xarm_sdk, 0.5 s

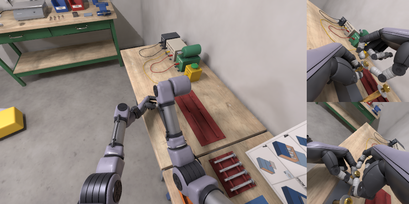R 660 -188 898, 1 -1 -100, 99 12 0, 13, tips 15 27 109, 23 66 110, 5 44 74, -11 40 66, -27 37 60. L 656 -191 870, -25 -96 -15, -97 25 0, 0, tips 15 -43 123, 21 -53 124, 5 -54 124, -12 -43 55, -28 -40 51. Base. Head -16 52. Camera 232 -22 1457, 60 -17 -78, -27 -96 0
right.set_servo_cartesian([659.9, -188.3, 897.7, 179.7, 0.6, 97.1])
right.set_gripper_position(116)
right.move_thumb(15.5, 26.8, 108.7)
right.move_index(22.6, 66.2, 109.6)
right.move_middle(5.0, 43.7, 73.9)
right.move_ring(-11.3, 40.2, 66.0)
right.move_little(-27.0, 37.5, 59.5)
left.set_servo_cartesian([655.9, -191.2, 869.8, -180.0, -81.3, -104.6])
left.set_gripper_position(0)
left.move_thumb(14.9, -43.5, 122.8)
left.move_index(21.0, -53.2, 123.8)
left.move_middle(5.0, -54.2, 124.0)
left.move_ring(-11.8, -43.0, 55.5)
left.move_little(-27.7, -40.0, 51.0)
base.move(0.0, 0.0, 0.0)
head.move(-15.6, 51.7)

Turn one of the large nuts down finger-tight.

right.set_servo_cartesian([664.3, -183.9, 897.4, 179.8, 0.0, 151.5])
right.move_index(22.5, 66.4, 109.6)
right.move_middle(5.0, 43.7, 74.0)
right.move_ring(-11.3, 40.2, 66.1)
right.move_little(-27.3, 37.4, 59.6)
left.set_servo_cartesian([659.2, -183.9, 869.2, -180.7, -80.9, -103.7])
left.move_thumb(19.5, -69.8, 109.1)
left.move_index(20.2, -41.2, 118.3)
left.move_middle(5.0, -35.1, 111.7)
left.move_ring(-11.6, -42.5, 55.8)
left.move_little(-27.5, -40.1, 51.0)
base.move(-0.1, 0.0, 0.0)
